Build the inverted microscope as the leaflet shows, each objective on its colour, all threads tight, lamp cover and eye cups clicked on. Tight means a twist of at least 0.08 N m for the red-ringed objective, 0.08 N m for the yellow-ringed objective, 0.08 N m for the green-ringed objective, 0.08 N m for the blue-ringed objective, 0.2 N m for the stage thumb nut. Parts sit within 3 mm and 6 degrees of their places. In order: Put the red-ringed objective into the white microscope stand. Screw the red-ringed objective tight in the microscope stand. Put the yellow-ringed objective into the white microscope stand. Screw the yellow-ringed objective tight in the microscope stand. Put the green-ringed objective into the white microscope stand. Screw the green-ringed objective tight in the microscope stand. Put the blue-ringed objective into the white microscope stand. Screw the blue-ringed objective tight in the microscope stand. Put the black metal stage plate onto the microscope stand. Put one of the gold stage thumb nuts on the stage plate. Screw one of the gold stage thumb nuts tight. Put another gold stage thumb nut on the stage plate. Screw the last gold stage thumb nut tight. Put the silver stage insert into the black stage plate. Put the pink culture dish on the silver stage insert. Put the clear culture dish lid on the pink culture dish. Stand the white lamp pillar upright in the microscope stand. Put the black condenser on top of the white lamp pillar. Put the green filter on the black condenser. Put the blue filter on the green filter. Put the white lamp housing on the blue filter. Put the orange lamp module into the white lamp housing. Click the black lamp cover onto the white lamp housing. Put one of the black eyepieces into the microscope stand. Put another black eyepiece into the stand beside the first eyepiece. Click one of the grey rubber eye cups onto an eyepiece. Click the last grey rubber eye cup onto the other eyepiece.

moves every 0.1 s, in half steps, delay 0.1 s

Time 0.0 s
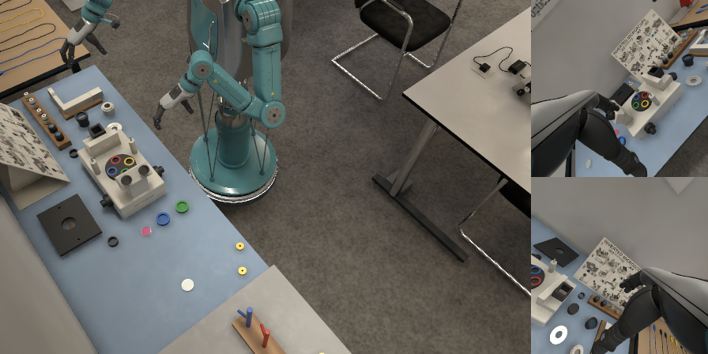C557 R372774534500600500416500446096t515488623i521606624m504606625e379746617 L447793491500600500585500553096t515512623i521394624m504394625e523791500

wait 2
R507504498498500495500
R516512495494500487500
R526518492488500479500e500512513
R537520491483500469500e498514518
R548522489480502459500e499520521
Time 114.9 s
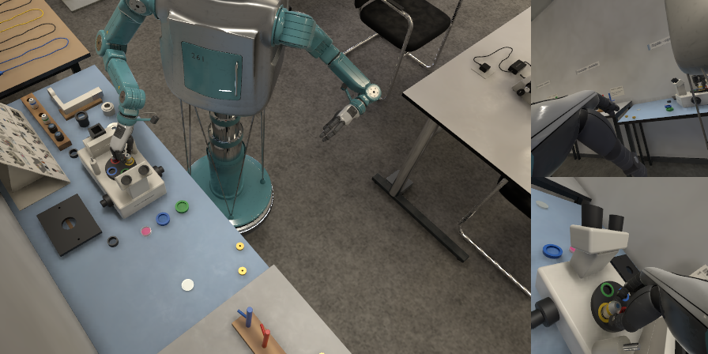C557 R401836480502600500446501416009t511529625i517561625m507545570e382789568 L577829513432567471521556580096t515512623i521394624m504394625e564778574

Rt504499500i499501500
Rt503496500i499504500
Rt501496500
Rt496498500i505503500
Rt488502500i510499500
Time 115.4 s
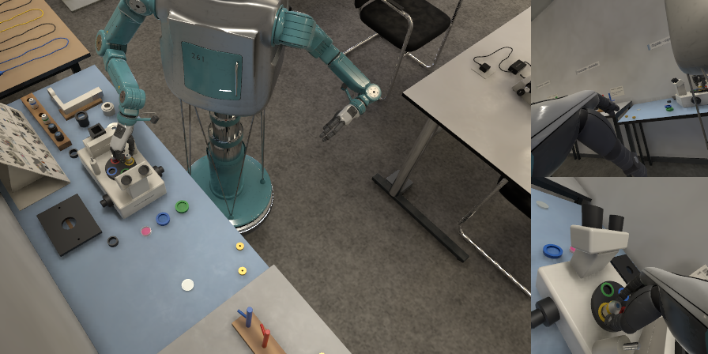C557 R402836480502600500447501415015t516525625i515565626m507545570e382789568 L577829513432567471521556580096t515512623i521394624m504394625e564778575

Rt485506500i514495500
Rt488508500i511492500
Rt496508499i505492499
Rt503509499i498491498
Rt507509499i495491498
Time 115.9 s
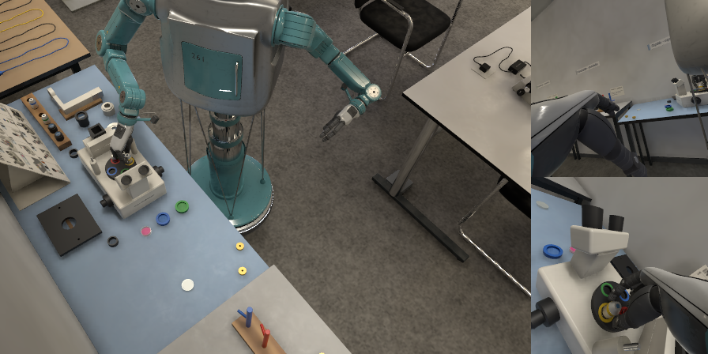C557 R402836480502600500446501416005t500531625i530559626m507545570e382789568 L577829513432567471521556580096t515512623i521394624m504394625e564778575

Rt507505500i495493498
Ri495494498
Rt507502500i495495498
Rt508502499i494495497
Rt509503499i493495497
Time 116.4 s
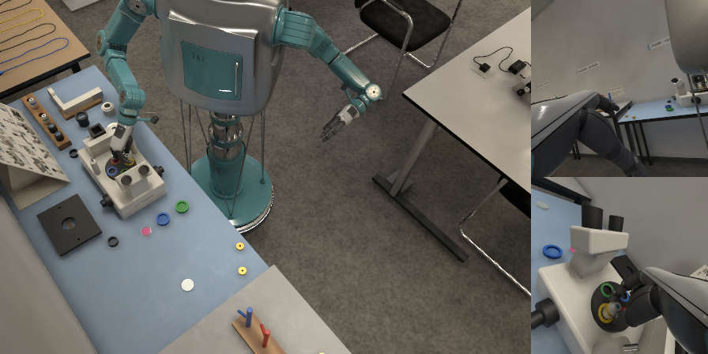C557 R402836480502600499446501416002t504534625i527558626m507545570e382789568 L577829513432567471521556580096t515512623i521394624m504394625e564778575

Rt510504498i493494497
Rt510505498i494494497
Rt509507498i495493498
Rt508508498
Rt505500500i498500500
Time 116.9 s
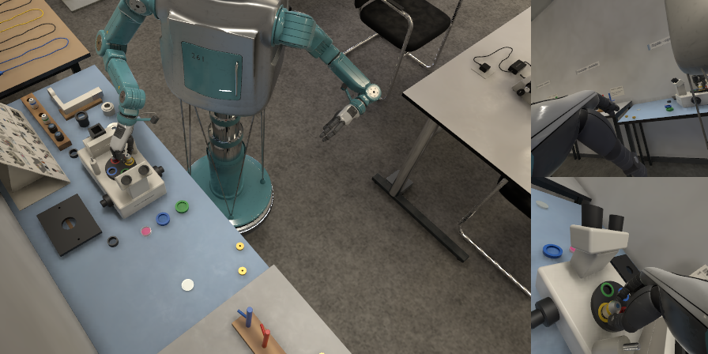C557 R402836480502600500446501416009t512529625i516562626m507545570e382789568 L577829513432567471521556580096t515512623i521394624m504394625e564778575

Rt503497500i499503500
Rt502496500i499504500
Rt498497500i502503500
Rt491500500i508501500
Rt486504500i513496500
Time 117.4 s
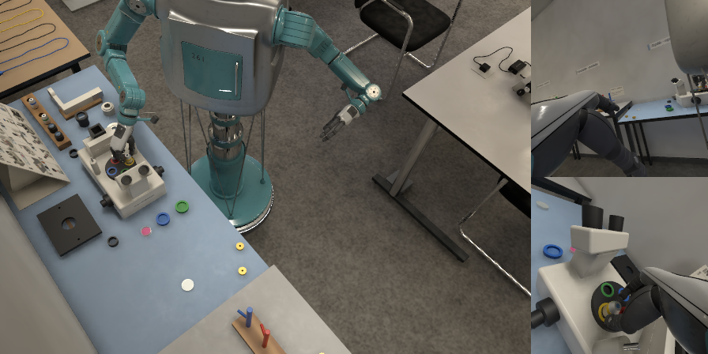C557 R402836480502600500447501416015t515525625i516565626m507545570e382789568 L577829513432567471521556580096t515512623i521394624m504394625e564778575

Rt486507500i514493500
Rt492508500i508492500
Rt500509500i500492499
Rt506510499i495491498
Rt507509499i494491497
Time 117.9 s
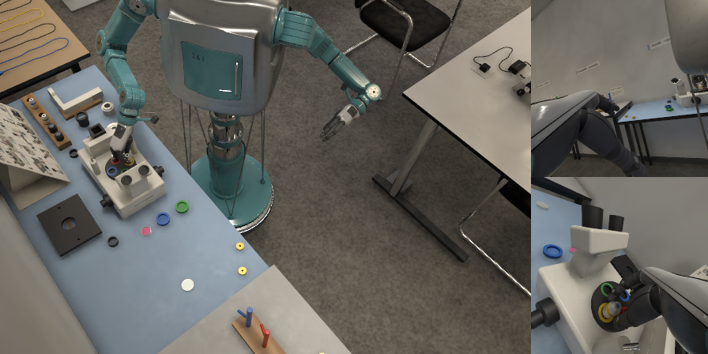C557 R402836480502600500446501416002t501534625i530557626m507545570e382789568 L577829513432567471521556580096t515512623i521394624m504394625e564778575

Rt507504500i495493498
Rt507503500i495494498
Rt509503499i495494497
Rt509503498i494494497
Rt510504498i494494497
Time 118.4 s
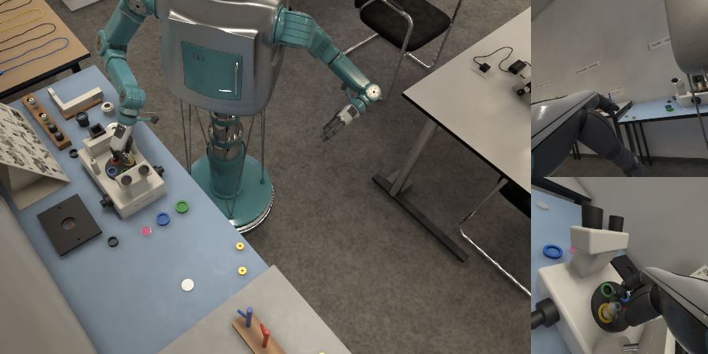C557 R402836480502600499446501416004t505532625i526559626m507545570e382789568 L577829513432567471521556580096t515512623i521394624m504394625e564778574

Rt510505498i493494497
Rt509505498i494493497
R502500501t508507498
Ri498492498
Rt503498500i499502500
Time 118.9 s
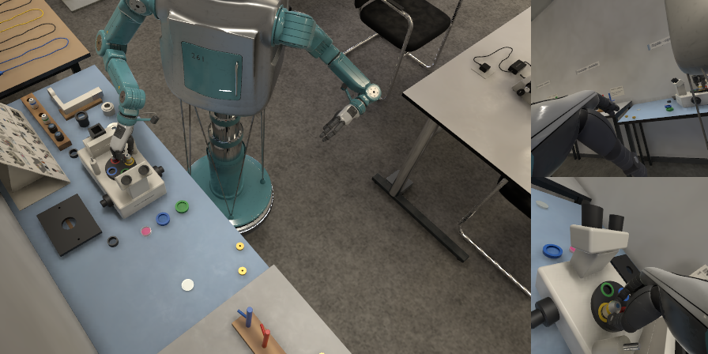C557 R402836480502600500446501416009t514529625i516561625m507545570e382789568 L577829513432567471521556580096t515512623i521394624m504394625e564778575

Rt502496500i499505500
Rt500496500i500504500
Rt494498500i506502500
Rt488502500i512498500
Rt485506500i514494500
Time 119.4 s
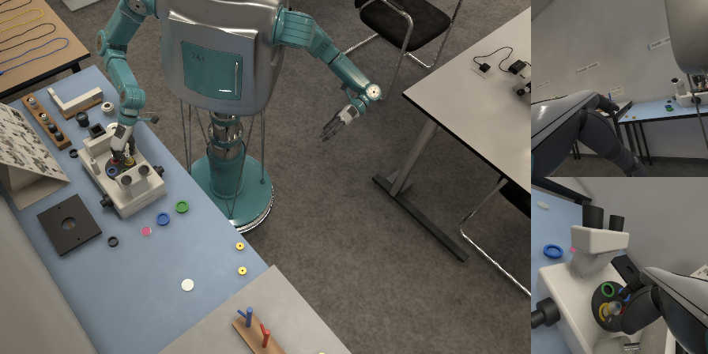C557 R402836480502600500447501416015t512525625i518565626m507545570e382789568 L577829513432567471521556580096t515512623i521394624m504394625e564778575

Rt489508500i510493500
Rt497509500i503492499
Rt504510499i497491498
Rt507509499i494491498
Rt507505500
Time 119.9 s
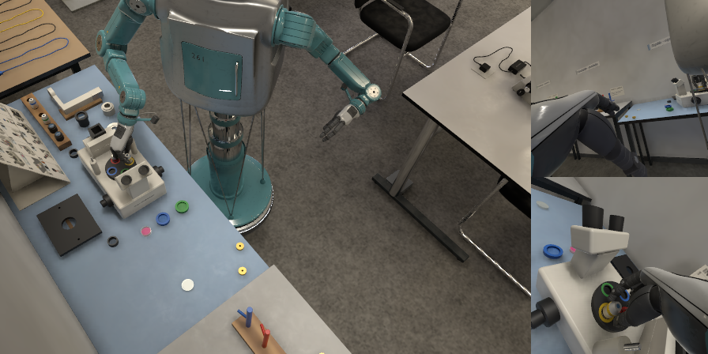C557 R402836480502600500446501416001t502535625i529557625m507545570e382789568 L577829513432567471521556580096t515512623i521394624m504394625e564778575

Rt507503500i495494498
Rt508503500
Rt509503499i495495497
Rt510504498i494495497
Rt510505498i493494497
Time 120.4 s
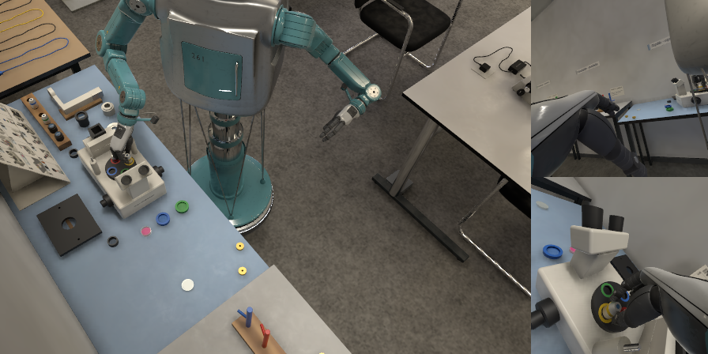C557 R402836480502600499446501416005t505532625i525559626m507545570e382789568 L577829513432567471521556580096t515512623i521394624m504394625e564778574

Rt510506498i493493497
Rt509507498i495492498
Rt508508498
Rt504500500i499501500
Rt502497500i499504500
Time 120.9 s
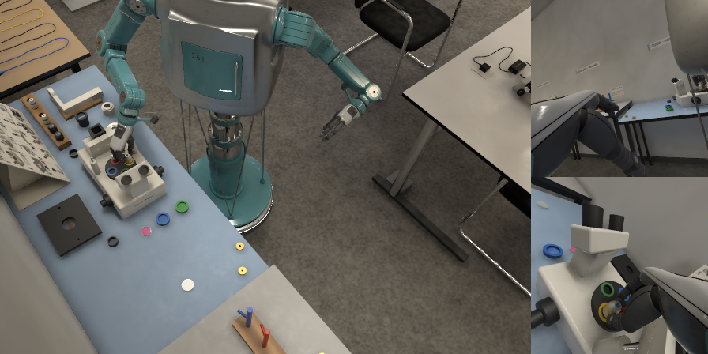C557 R402836480502600500446501416010t515528625i516562626m507545570e382789568 L577829513432567471521556580096t515512623i521394624m504394625e564778575

Rt501496500
Rt497497500i503503500
Rt490501500i509499500
Rt485505500i513495500
Rt486508499i512493499
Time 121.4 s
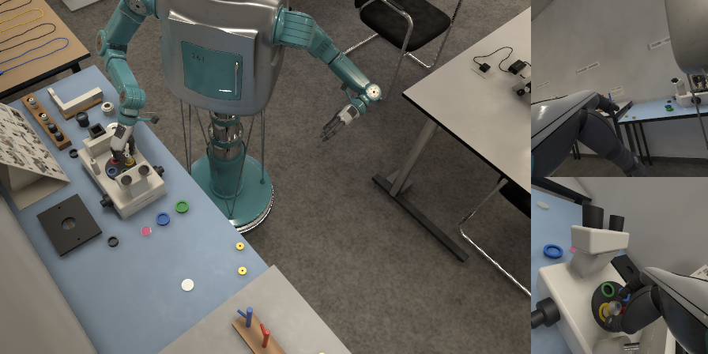C557 R402836480502600500447501416015t510525625i521565626m507545570e382789568 L577829513432567471521556580096t515512623i521394624m504394625e564778575

Rt493508499i506493499
Rt502509500i500492499
Rt507509500i495491499
Rt508506500
Rt507504500i495494498
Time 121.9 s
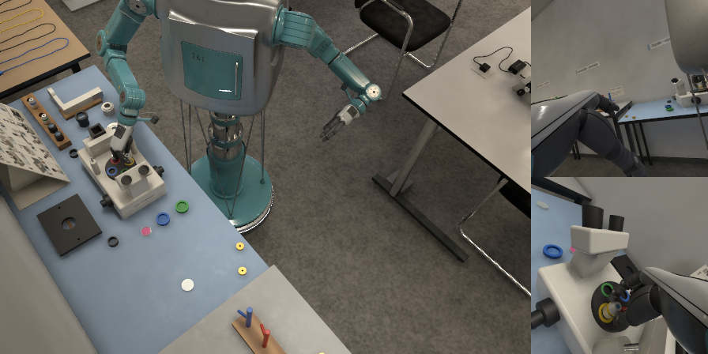C557 R402836480502600499446501416001t502535625i529557626m507545570e382789568 L577829513432567471521556580096t515512623i521394624m504394625e564778574

Rt507503499i495494497
Rt509503499i495495497
Rt509504499i494495497
Rt510504498i494494497
Rt510505498i494494497
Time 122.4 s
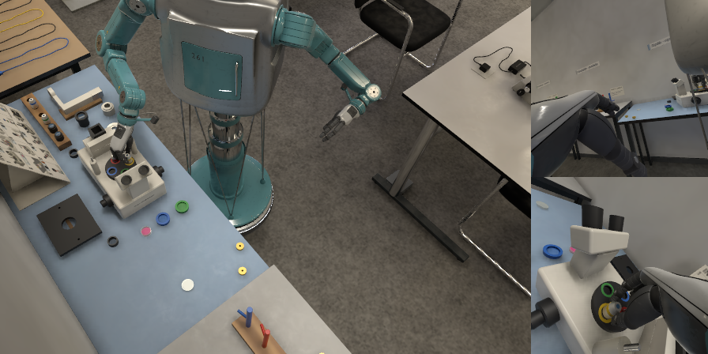C557 R402836480502600499446501416006t506531625i523560626m507545570e382789568 L577829513432567471521556580096t515512623i521394624m504394625e564778574

Rt510506498i494493498
Rt509508498
Rt505500500i497500500
Rt503498500i499502500
Rt503496500i500504500
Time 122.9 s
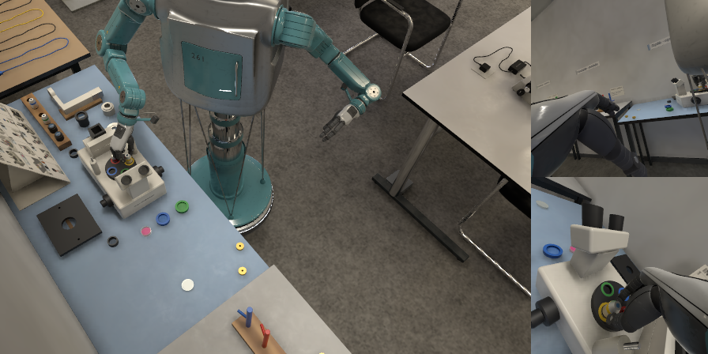C557 R402836480502600500446501416011t514528625i515562626m507545570e382789568 L577829513432567471521556580096t515512623i521394624m504394625e564778575

Rt499497500i501503500
Rt493499500i507501500
Rt486503500i512497500
Rt485507500i514494500
Rt491508499i509493499
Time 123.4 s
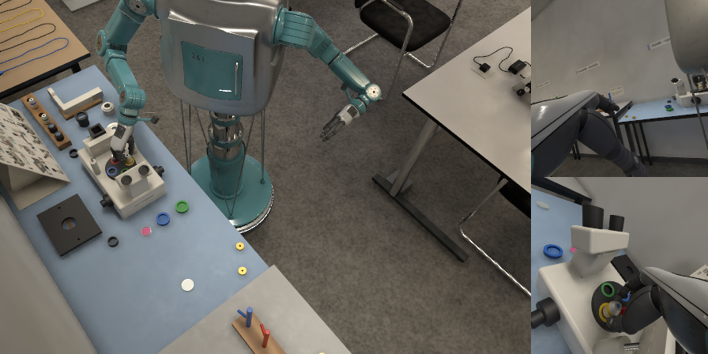C557 R402836480502600500447501416013t506526625i524564626m507545570e382789568 L577829513432567471521556580096t515512623i521394624m504394625e564778575

Rt499509500i502492499
Rt505509499i496491498
Rt507509499i494491498
Rt507505500i495493498
Rt507504500i495494498
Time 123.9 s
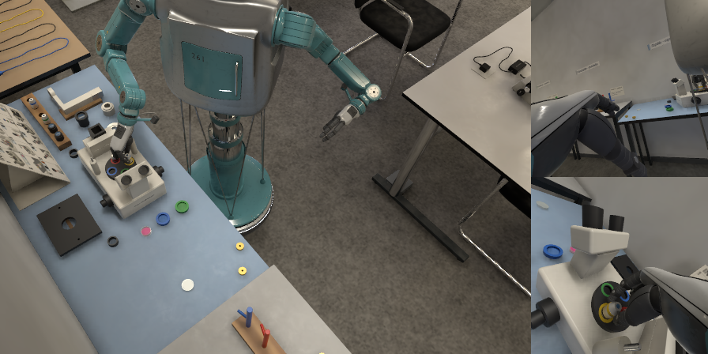C557 R402836480502600499447501416001t502535625i528557626m507545570e382789568 L577829513432567471521556580096t515512623i521394624m504394625e564778575

Rt508503499
Rt509504499i494495497
Rt510504498i494495497
Rt510504498i493494497
Rt509505498i494493497
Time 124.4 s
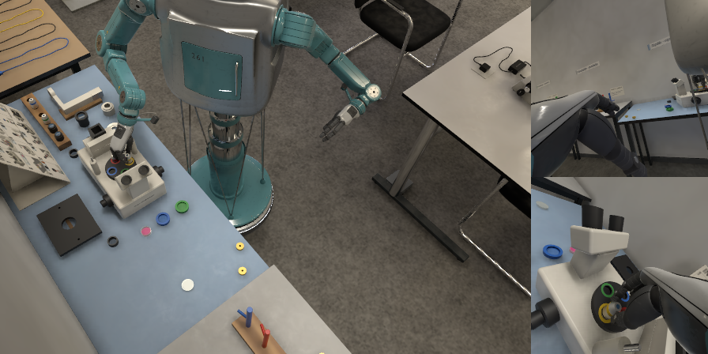C557 R402836480502600500446501416006t508532625i522560626m507545570e382789568 L577829513432567471521556580096t515512623i521394624m504394625e564778574

Rt508506499
Rt507507498i498492498
Rt503498500i498501500
Rt502496500i499504500
Rt501496500i500504500
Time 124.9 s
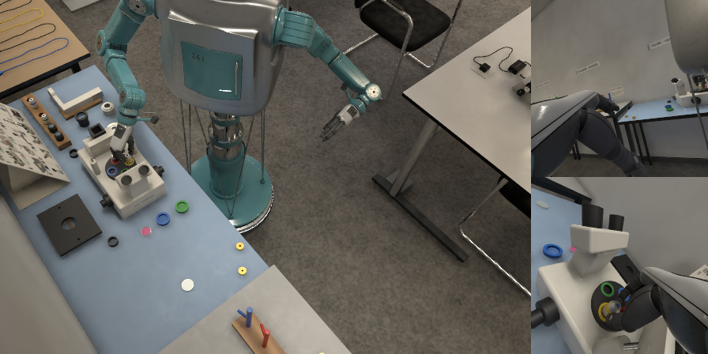C557 R402836480502600500446501416011t515527625i515562626m507545570e382789568 L577829513432567471521556580096t515512623i521394624m504394625e564778575

Rt495498500i504503500
Rt489502500i511499500
Rt485506500i514495500
Rt488508500i511492500
Rt495508499i504492499
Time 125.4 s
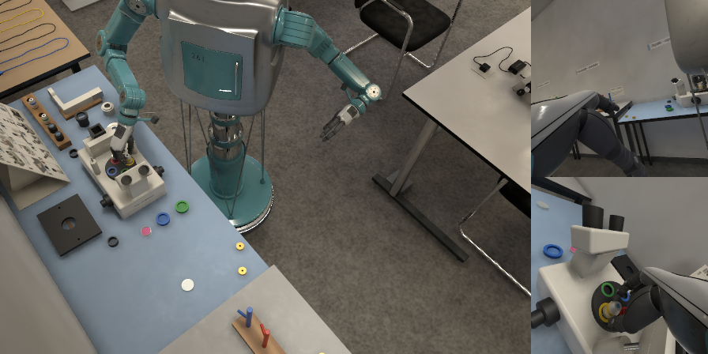C557 R402836480502600500447501416011t504528625i527563626m507545570e382789568 L577829513432567471521556580096t515512623i521394624m504394625e564778575

Rt503509499i498491498
Rt507509499i495491498
Rt507505500i495493498
Rt507504500i495494498
Rt508503500i495494498
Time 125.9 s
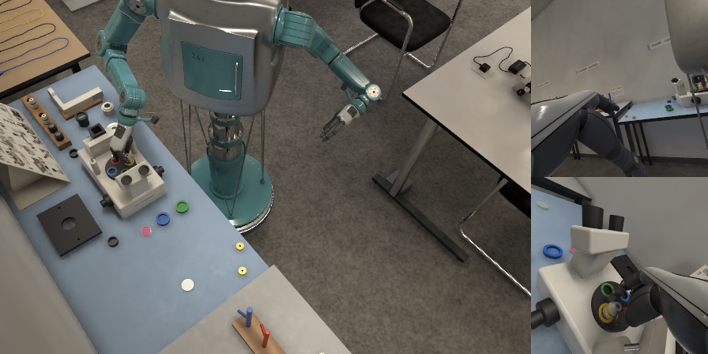C557 R402836480502600499446501416001t503535625i528557626m507545570e382789568 L577829513432567471521556580096t515512623i521394624m504394625e564778575

Rt508503499i494494497
Rt510503499i494494497
Rt510504498i493494497
Rt511506498i494493497
Rt510507498i495493498
